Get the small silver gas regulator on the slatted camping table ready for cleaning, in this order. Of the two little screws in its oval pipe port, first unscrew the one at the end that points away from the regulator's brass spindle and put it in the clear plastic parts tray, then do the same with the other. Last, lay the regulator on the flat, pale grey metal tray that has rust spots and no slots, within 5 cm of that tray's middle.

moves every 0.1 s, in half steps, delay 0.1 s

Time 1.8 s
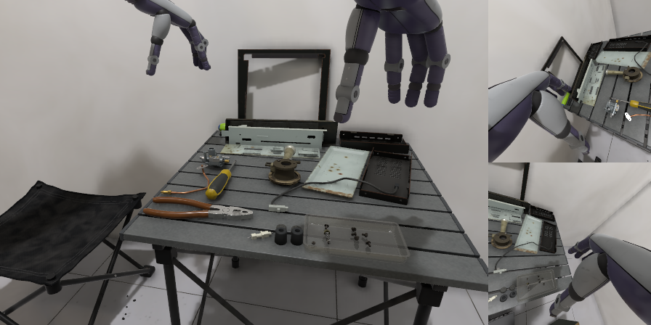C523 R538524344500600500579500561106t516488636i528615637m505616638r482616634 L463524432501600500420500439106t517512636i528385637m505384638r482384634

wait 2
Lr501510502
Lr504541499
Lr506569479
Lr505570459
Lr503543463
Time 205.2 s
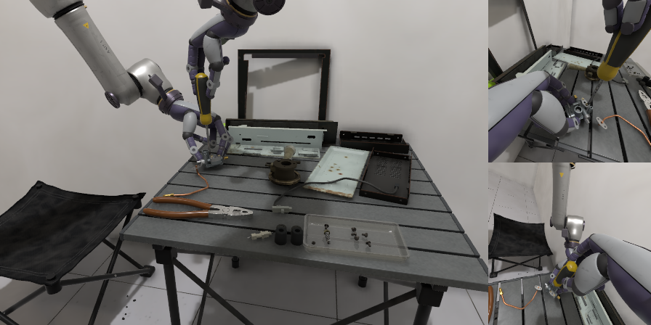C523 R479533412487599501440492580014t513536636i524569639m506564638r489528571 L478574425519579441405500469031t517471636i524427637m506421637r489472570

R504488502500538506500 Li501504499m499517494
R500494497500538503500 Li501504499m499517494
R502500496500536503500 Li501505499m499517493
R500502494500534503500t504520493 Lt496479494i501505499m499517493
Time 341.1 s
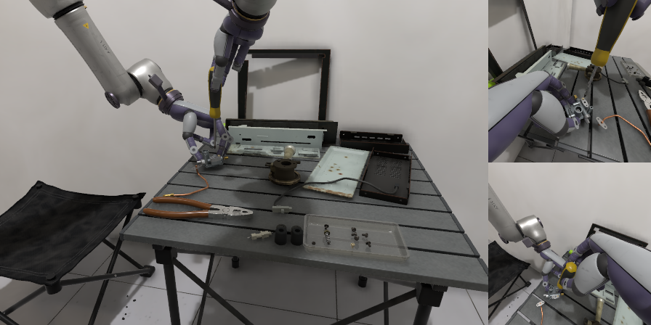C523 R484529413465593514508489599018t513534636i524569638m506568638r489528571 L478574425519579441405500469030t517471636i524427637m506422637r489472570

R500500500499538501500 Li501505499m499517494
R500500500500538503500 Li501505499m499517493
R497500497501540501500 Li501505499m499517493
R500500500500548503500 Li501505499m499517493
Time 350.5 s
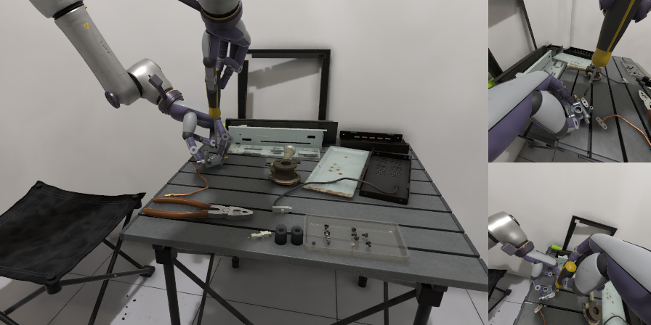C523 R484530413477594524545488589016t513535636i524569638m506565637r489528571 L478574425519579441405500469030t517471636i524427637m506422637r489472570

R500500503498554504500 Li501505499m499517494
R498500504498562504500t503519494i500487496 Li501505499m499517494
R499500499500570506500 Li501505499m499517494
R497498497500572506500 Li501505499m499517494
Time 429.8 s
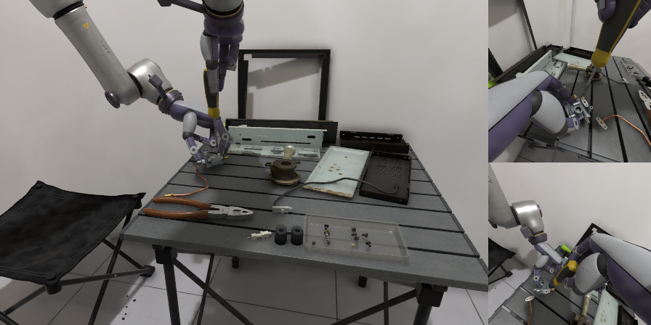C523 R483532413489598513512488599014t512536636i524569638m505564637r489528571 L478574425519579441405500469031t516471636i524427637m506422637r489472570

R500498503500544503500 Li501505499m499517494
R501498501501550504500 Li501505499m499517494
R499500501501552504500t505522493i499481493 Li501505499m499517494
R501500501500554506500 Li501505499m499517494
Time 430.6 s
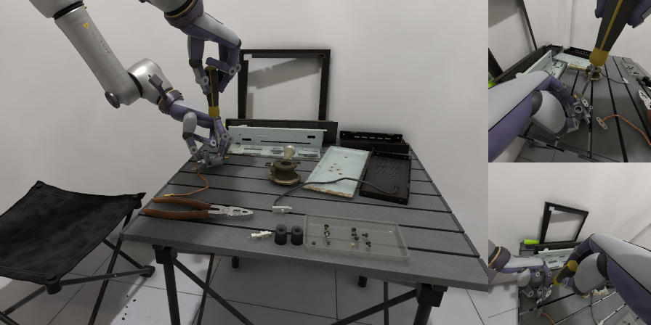C523 R483532413495597522583491556014t513536636i524569638m506564637r489528571 L478574425519579441405500469031t516471636i524427637m505422637r489472570

R496500498501594510500t504520493i499482493 Lt497480494i501505499m499516494
R497500500501602510500m500498499 Li501505499m499516494
R500502500501604513500 Li501505499m499516494
R497502500501604513500m500497499 Li501505499m499517494
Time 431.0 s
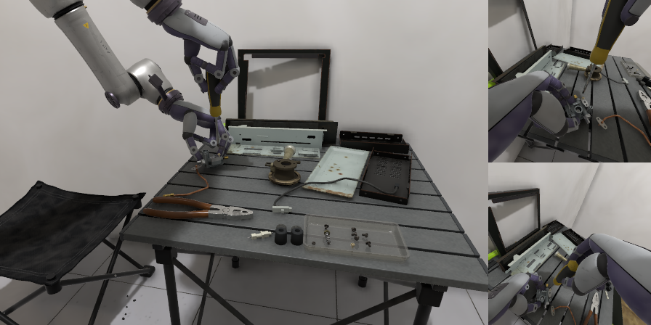C523 R483531413505597523599499486014t513536636i524569638m505564637r489528571 L478574425519579442405500469031t516471636i524427637m505421637r489472570

R494500500502604511500t505521493i499481493 Li501505499m499517494
R496500504501594510500 Li501505499m499517494
R501502504500578508500 Li501505499m499517494
R500506497503552506500 Li501505499m499516494
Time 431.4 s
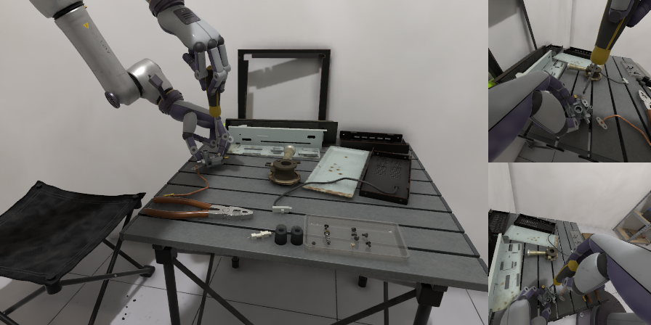C523 R482531413512598517564506424014t513536636i524569638m506563637r489528571 L478574425519579442405500469031t516471636i524427637m505422637r489472570

R501508499501524501500 Li501505499m499516494
R501510501 Li501505499m499516494
R503512500500500500500 Li501505499m499516494
R503508500 Li501505499m499516494
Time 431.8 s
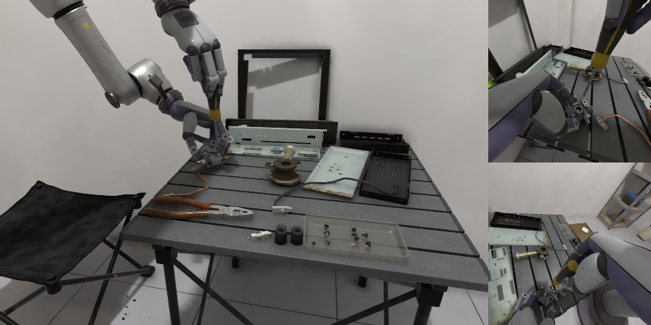C523 R482533412513598516550507414014t513536636i524569638m505563637r489528571 L478574425519579442405500469031t516471636i524427637m506421637r489472570

Li501505499m499516494
Li501505499m499516494
Li501505499m499517494
Li501505499m499516494
R503500500 Li501505499m499516494
R504502499 Li501505499m499516494
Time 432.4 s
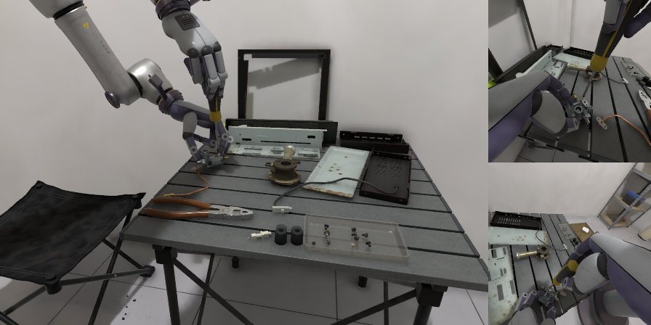C523 R482534413513598516550507414014t513536636i524569638m506563637r489528571 L478574425519579441405500469031t516471636i524427637m506421637r489472570

Li501505499m499516494
Li501505499m499516494
Li501505499m499516494
Lt498480495i501505499m499516494
Li501505499m499516494
R501500499 Li501505499m499516494
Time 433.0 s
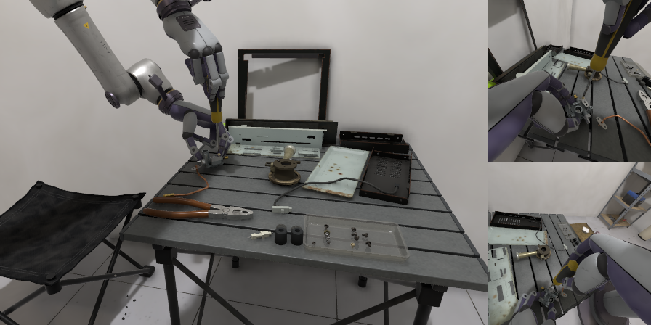C523 R483534412513598516550507414014t513536636i524569638m506563637r489528571 L478574425519579441405500469031t517471636i524427637m505421637r489472570

R501502499 Li501505499m499516494
R500506500 Lt497481494i501504499m499516494
R500510500 Lt497482495i501504499m499516494
R500508500 Li501504499m499515494
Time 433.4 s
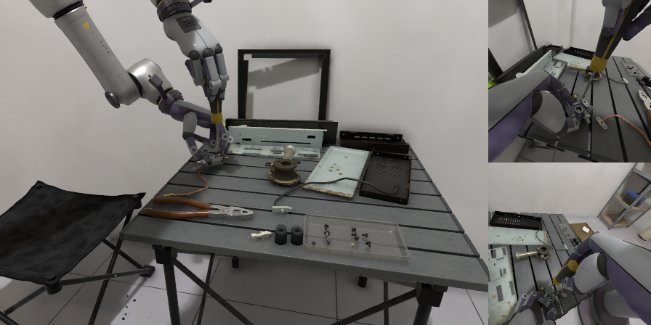C523 R483535412513598516550507414014t513536636i524569638m505563637r489528571 L478574425519579441405500469031t517471636i524426637m505421637r489472570

Li501504499m499516494
Lt496481495i501505499m499516494
Li501505499m499516494
Li501505499m499516494
R499506501499488499500 Li501505499m499516494
R501506499500468497500 Li501504499m499516494
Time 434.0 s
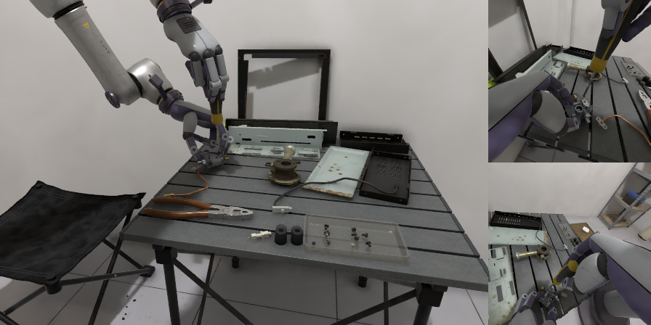C523 R483535412513598516550507414014t513536636i524569638m506563637r489528571 L478574425519579442405500469030t518471636i524426637m505421637r489472570

R500504497500444494500 Lt495482495i501504499m499516494
R501504499499424493500 Li501504499m499516494
R503504500498410491500 Li501504499m499515494
R503504500496402490500 Li501504499m499515494
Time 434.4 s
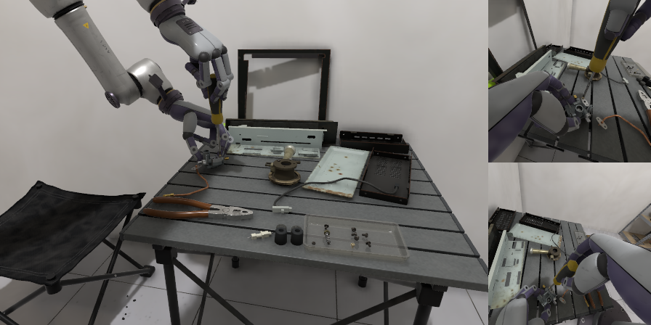C523 R483535412510597520579504439014t514536636i524569638m505563637r489528571 L478574425519579441405500469030t518471636i525426637m506421637r489472570

R501504499498396489500 Li501504499m499516494
R501504501498394489500 Li501505499m499516494
R501504501498396489500 Li501505499m499516494
R500504503498400489500 Li501505499m499516494
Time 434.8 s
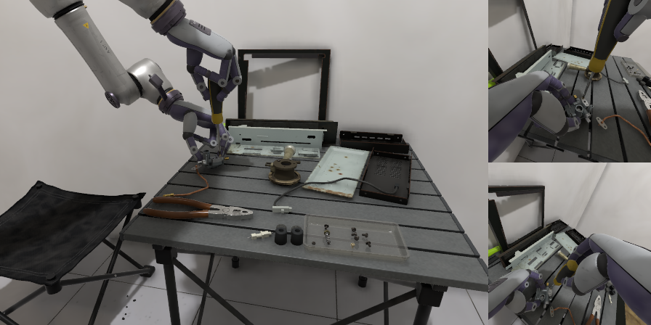C523 R484535413501597523599496512014t514536636i524569638m505563637r489528571 L478574425519579441405500469030t518471636i525426637m506422637r489472570

R500504503498402489500t503520493i499482493m500499500 Li501505499m499516494
R501504501499410490500 Li501505499
R503504500499418493500 Lt494482495i501505499
R501504501499426493500t503521493i499480493m500498499 Li501505499
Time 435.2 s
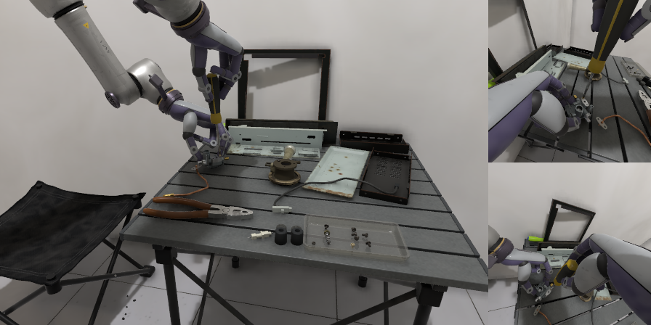C523 R484535413493598519566490575013t514536636i524569638m505563637r489528571 L478574425519579441405500469030t518471636i525426637m505422637r489472570

R500504503499434493500t503522492 Li501505499m499516495
R501504501500440494500 Li501504499m499516495
R501504501500444494500 Li501504499m499516495
R499504501500450494500i499479492 Li501504499m499516494
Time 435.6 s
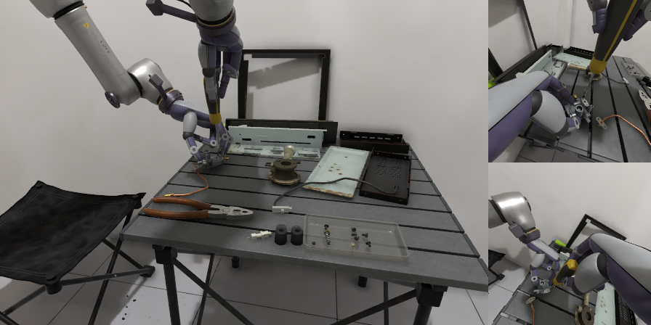C523 R484535413490599513520489597013t514536636i524570638m506563637r489528571 L478574425519579441405500469030t518471636i525426637m505421637r489472570

R500504500502454496500 Lt494483495i501504499m499515494
R500504503500456497500 Li501504499m499515494
R500504503500460497500 Li501504499m499515494
R500504503500462497500 Lt494482495i501504499m499515494
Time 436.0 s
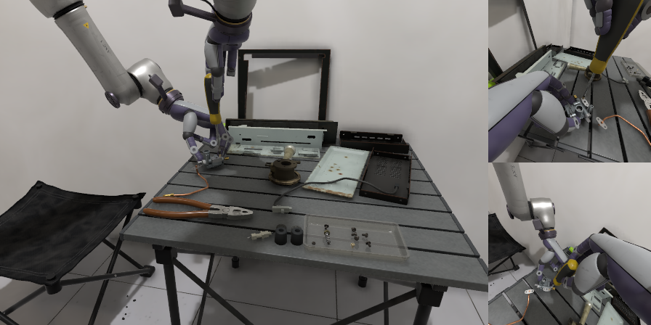C523 R484535414490599509484489598013t514536636i524570638m505563637r489528571 L478574425519579442405500469030t518471636i525426637m506422637r489472570

R500504503501464499500 Li501505499m499516494
R499504501501466499500 Lt494481494i501505499m499516494
R500504500501466499500 Li501505499m499516494
R499504499501468499500 Li501505499m499516494
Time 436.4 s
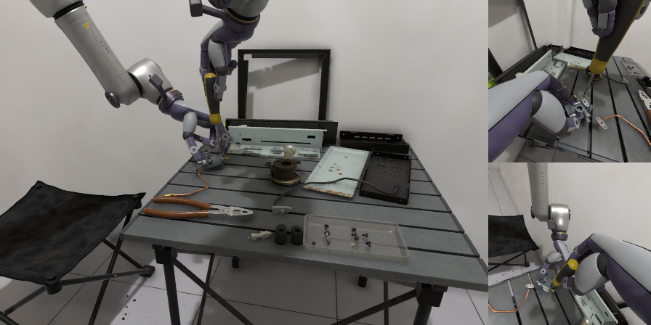C523 R483535414491599506458491590013t514536636i524570638m505563637r489528571 L478574425519579442405500469030t518471636i524426637m505422637r489472570

R500506497500476500500 Li501505499m499516494
R501504501499488501500 Li501505499m499516494
R501504501t502522492m500497499 Li501505499m499516494
Li501505499m499516494
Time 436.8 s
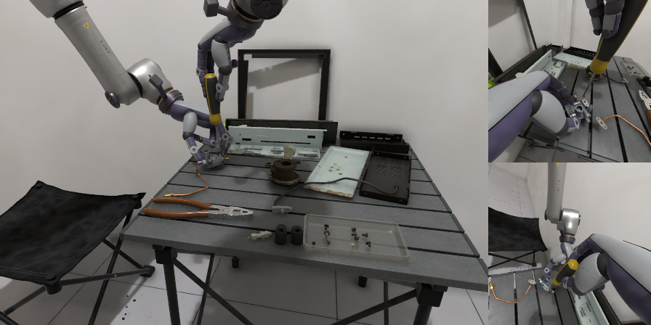C523 R483535414492600504443492582013t514536636i524570638m505563637r489528571 L478574425519579442405500469030t518471636i524426637m505422637r489472570

Lt493481494i501505499m499516494
R500500500 Li501505499m499516494
R500490500 Li501505499m499516494
R500484500501506501500 Li501505499m499516494
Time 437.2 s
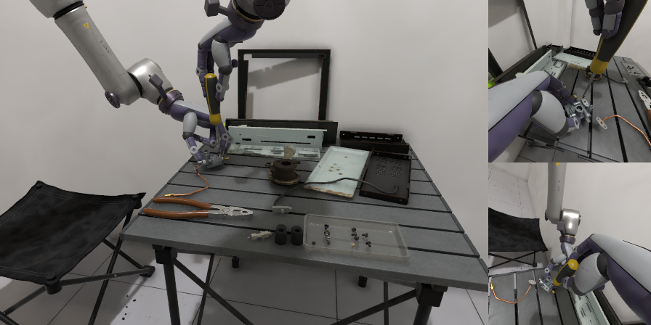C523 R483535413491600504443492581013t514537636i524570638m505563637r489528571 L478574425519579441405500469030t518471636i524427637m506422637r489472570

R500486500503520503500 Li501504499m499516494
R503488503501532504500t503521493 Lt495481495i501504499m499516494
R503490503498536504500 Li501504499m499516494
R501494499500536503500 Li501504499m499516494
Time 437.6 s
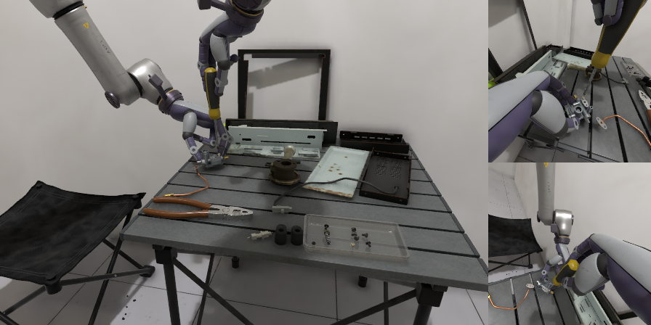C523 R483532414490599506455489588013t513537636i524569638m506564637r489528571 L478574425519579441405500469031t516471636i524427637m505422637r489472570

R500500497500534503500 Li501504499m499516494
R500502497499530501500t503520494i499481493 Li501504499m499516494
R500500500499530501500 Lt496480494i501504499m499516494
R500498500500530503500 Li501504499m499516494
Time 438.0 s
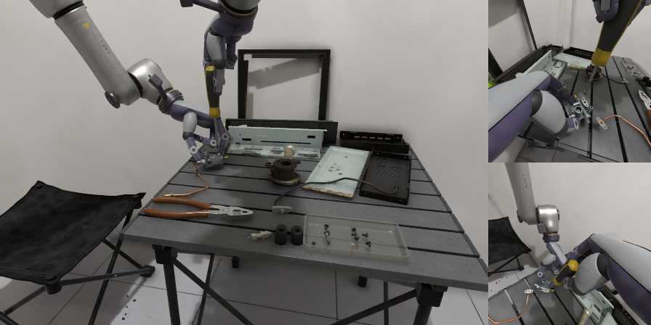C523 R484532414489599509479489597014t513536636i524569638m505564637r489528571 L478574425519579441405500469031t516472636i524427637m506422637r489472570

R500498500501534501500 Li501504499m499516494
R501498501500538503500t503519494i499482494m500498499 Lt496479494i501505499m499516494
R499498501500540503500t503518494 Li501505499m499516494
R500498503500542503500t503517494i499483494 Li501505499m499517494
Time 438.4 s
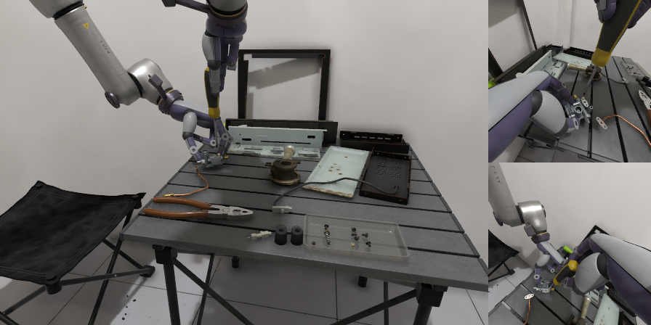C523 R484532413489599512505488599014t513536636i524569638m505564637r489528571 L478574425519579441405500469031t516471636i524427637m505422637r489472570

R500498503500544503500 Li501505499m499517494
R500500500501550504500t504517495 Li501505499m499517494
R499500501501552504500t504518494 Li501505499m499516494
R501498501500552506500t504520493i499481493m500496498 Li501505499m499516494
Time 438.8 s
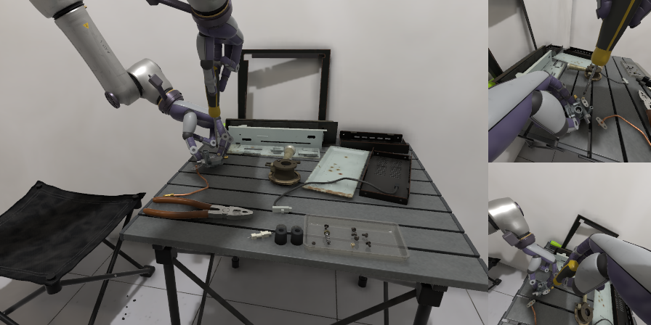C523 R484532413490598517539488591014t513536636i524569638m506564637r489528571 L478574425519579441405500469031t516471636i524427637m506422637r489472570

R501498501500558506500 Li501505499m499516494
R500500500501568507500 Li501505499m499516494
R499502499501576507500t504521493 Li501505499m499516494
R500500500500586508500 Li501505499m499516494
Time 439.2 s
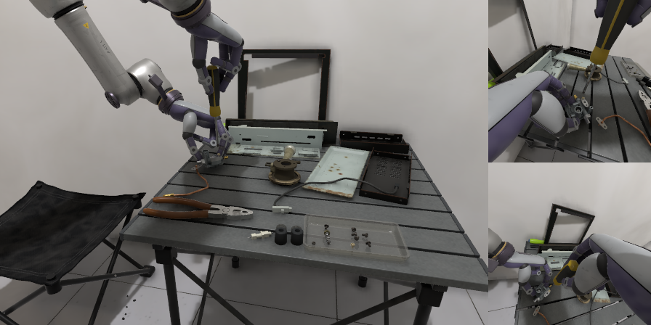C523 R484531413494598521575491565014t513536636i524569638m505564637r489528571 L478574425519579441405500469031t516471636i524427637m506422637r489472570

R499500499501592510500 Lt497479494i501505499m499516494
R497500500501600510500 Li501505499m499516494
R497502497502604511500 Li501505499m499516494
R496502498502608511500 Lt497480494i501505499m499516494
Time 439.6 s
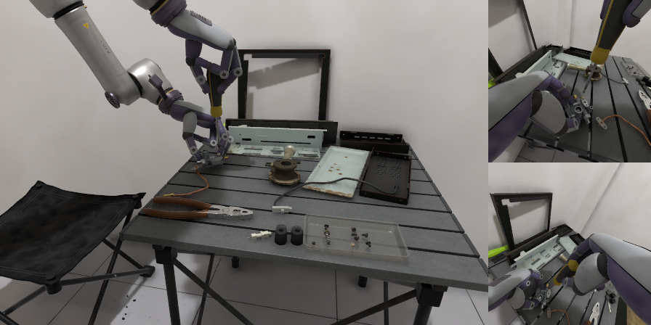C523 R484531412503597523600497502014t513536636i524569638m505564637r489528571 L478574425519579441405500469031t516471636i524427637m506422637r489472570

R499500501501606513500 Li501505499m499516494
R498500504501598513500 Li501504499m499516494
R499500501501584510500 Li501505499m499516494
R497504500501558504500 Li501504499m499516494
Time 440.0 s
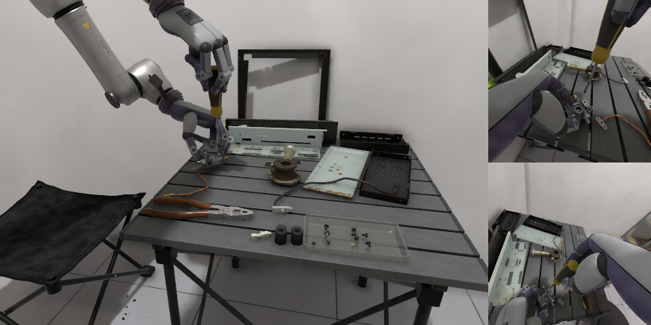C523 R483531412511598519572506431014t513536636i524569638m506564637r489528571 L478574425519579442405500469031t516471636i524427637m505422637r489472570

R501508499501528501500 Li501505499m499516494
R501510499 Li501505499m499516494
R503510500 Li501505499m499516494
R503510503500500500500 Li501505499m499516494
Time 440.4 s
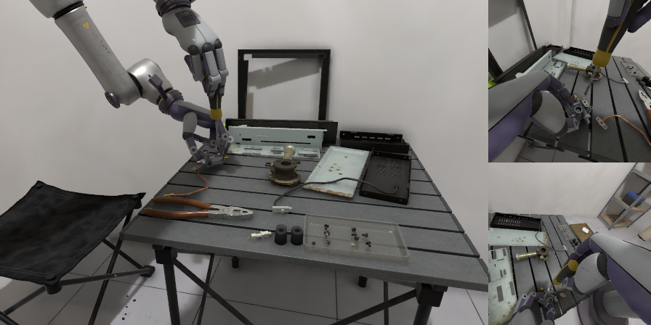C523 R483533412513598516551508414014t513536636i524569638m505564637r489528571 L478574425519579441405500469031t516471636i524427637m506422637r489472570

Li501505499m499516494
Li501505499m499516494
Li501505499m499516494
Li501505499m499516494
Li501504499m499516494
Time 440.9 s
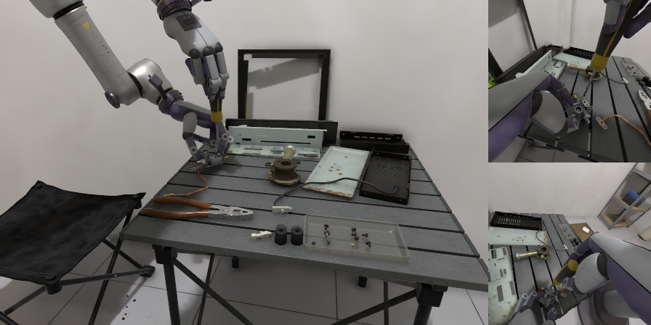C523 R483534412513598516551508414014t513536636i524569638m506564637r489528571 L478574425519579441405500469031t516471636i524427637m506422637r489472570

R500502500 Li501504499m499516494
R500506500 Li501504499m499516494
R500510500 Lt498480494i501505499m499516494
R500508500 Lt498479494i501505499m499516494
R500506500 Li501505499m499517494
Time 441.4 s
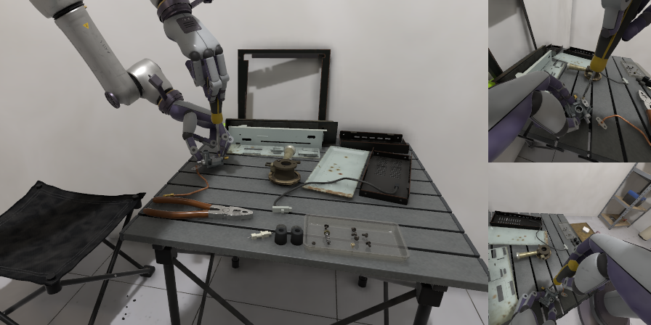C523 R483535412513598516551508414014t513536636i524569638m506563637r489528571 L478574425519579441405500469031t517471636i524427637m505422637r489472570

Li501505499m499517494
Rt505522493i499480493 Lt496480494i501505499m499517494
Li501505499m499516494
R499504501499492499500 Li501505499m499516494
R501506499500472497500 Li501505499m499516494
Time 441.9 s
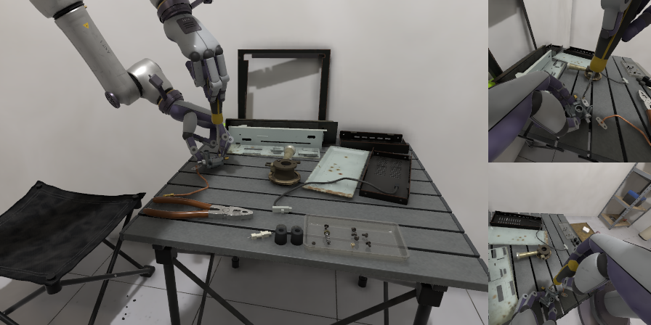C523 R483535412513598516551507414014t513536636i524569638m506563637r489528571 L478574425519579442405500469030t518471636i524426637m505422637r489472570

R503504500499448496500 Lt496481495i501505499m499516494
R500504497499428493500t504520493i499481493m500498500 Li501505499m499516494
R500504500498414491500 Li501505499m499516494
R500504500496404490500 Lt495481495i501505499m499516494
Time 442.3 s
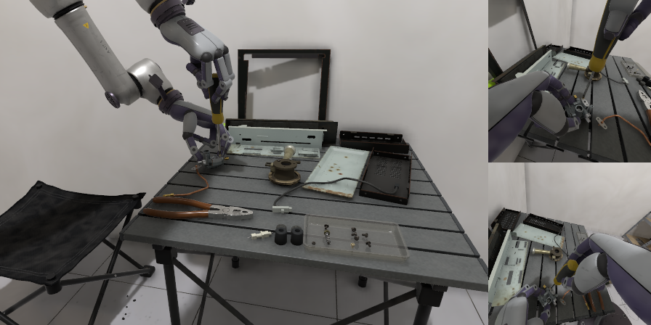C523 R484535412510597521583504444014t514536636i524569638m506563637r489528571 L478574425519579442405500469030t518471636i524426637m505422637r489472570

R503504500498398489500 Li501505499m499516494
R500504500498394489500t503519494i499482493 Lt495482495i501505499m499516494
R500504500498396489500 Li501504499m499515495
R500504500498400489500 Li501504499m499515495
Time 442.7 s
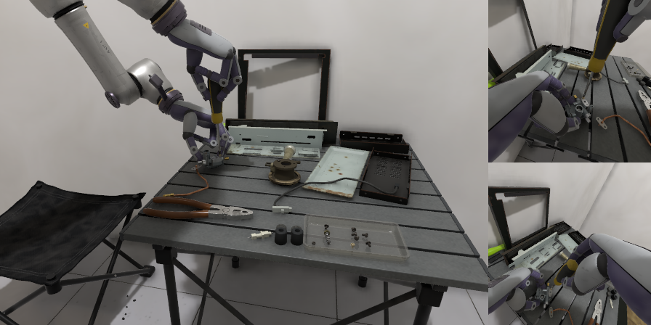C523 R484535413501597523598495517013t514536636i524569638m506563637r489528571 L478574425519579441405500469030t518471636i524426637m506422637r489472570

R503504500499404490500 Li501504499m499515495
R503504503498410491500 Lt494483495i501504499m499515495
R500504503498418491500 Li501504499m499515494
R501504501500424492500 Li501504499m499515494
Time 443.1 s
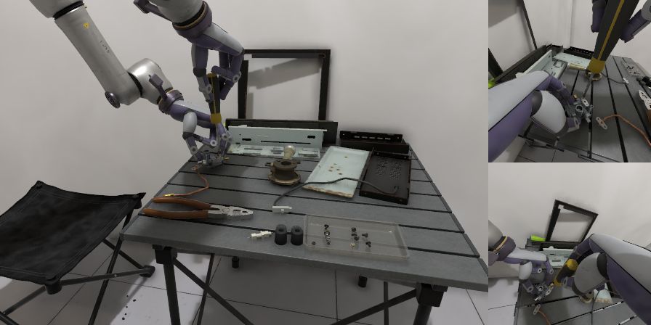C523 R484535413493598519563490577013t514536636i524569638m505563637r489528571 L478574425519579441405500469031t518471636i524426637m505422637r489472570

R503504503499432493500 Lt494482495i501504499m499515494
R501504501500440494500 Li501505499m499516495
R500504503500444494500 Lt494481495i501505499
R499504501500448494500 Li501505499
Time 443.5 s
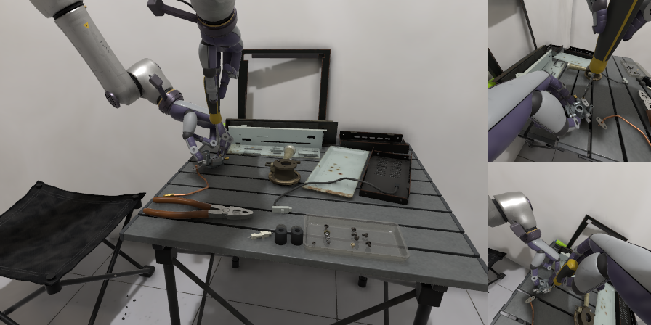C523 R484535413490599513518489598013t514536636i524569638m506563637r489528571 L478574425519579442405500469030t518471636i524426637m505422637r489472570

R501504501502452496500 Li501505499m499516494
R500504503500456497500 Lt494482495i501504499m499515494
R500504503500458497500 Lt494483495i501504499m499515494
R501504501501462499500 Lt494484495i501504499m499514495
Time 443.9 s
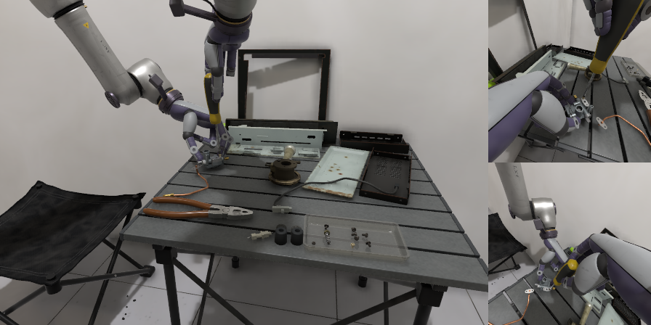C523 R484535414490599508482490598014t514536636i524569638m505563637r489528571 L478574425519579442405500469030t518471636i524426637m506422637r489472570

R500504503501464499500 Li501503499m499514495
R498504504501464499500 Li501503499m499514495
R499504501501466499500 Lt494482495i501504499m499515495
R499504499501468499500 Lt495480494i501505499m499516494
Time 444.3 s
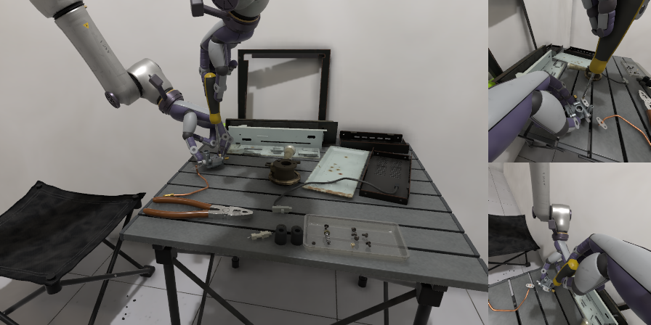C523 R483535414491599506456491589014t514536636i524569638m505563637r489528571 L478574425519579442405500469031t518471636i525426637m505422637r489472570

R499506499500474500500 Lt495479494i501506499m499517494
R503504497500486503500 Li501506499m499517494
R503504500500494503500t501519494 Li501506499m499516494
Lt494480494i501505499m499516494
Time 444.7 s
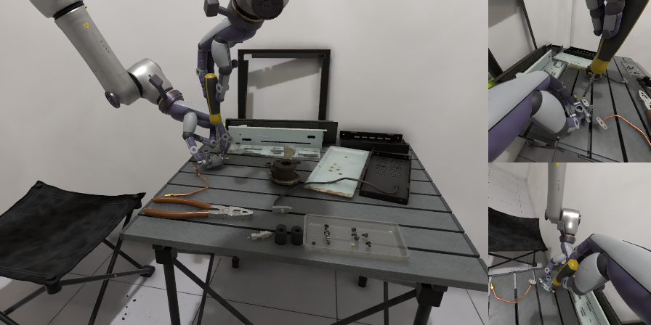C523 R484535413491600504443492582014t514536636i524569638m505563637r489528571 L478574425519579442405500469030t518471636i524427637m505422637r489472570

R499504501 Lt494481494i501505498m499516494
R499502501 Lt494482495i501504499m499515495
R499494501 Li501504499m499515495
R500486500501504501500 Lt494480494i501505499m499516494
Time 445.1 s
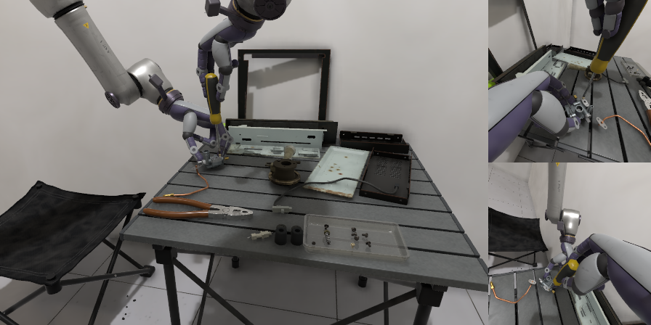C523 R483535413491600504442492581014t514536636i524569638m506563637r489528571 L478574425519579442405500469031t518471636i524427637m505422637r489472570

R500484500503516503500 Li501505499m499516494
R501488501501530504500 Li501505499m499516494
R499490501500536503500 Li501505499m499516494
R500492500500536503500 Li501505499m499516494
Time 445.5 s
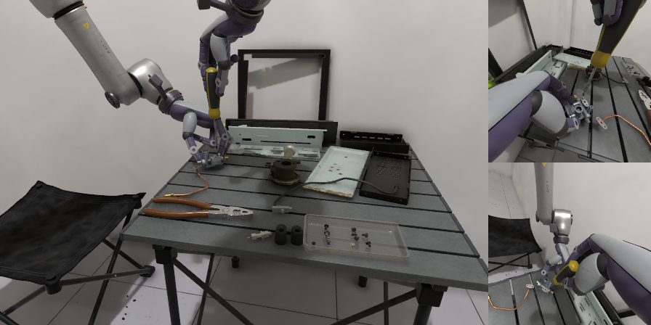C523 R483532414489599507456489589014t512536636i524569638m506564638r489528571 L478574425519579441405500469031t517471636i524427637m506422637r489472570

R502498496500534503500 Li501505499m499516494
R503500497500530503500t504519494 Li501505499m499516494
R500500500499530501500 Li501505499m499516494
R499498501499530501500 Li501505499m499516494
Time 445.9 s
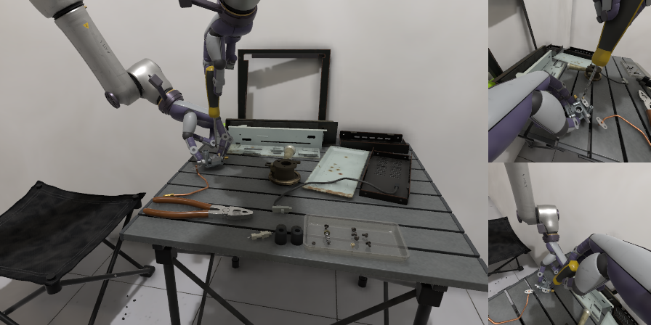C523 R484532413489599510480488597014t512536636i524569638m506564638r489528571 L478574425519579441405500469031t517471636i524427637m505422637r489472570

R499498501500532503500 Li501505499m499516494
R501498501500538503500 Li501505499m499516494
R499498501500542503500 Lt495481494i501504499m499516494
R499498501500540503500 Li501504499m499516494
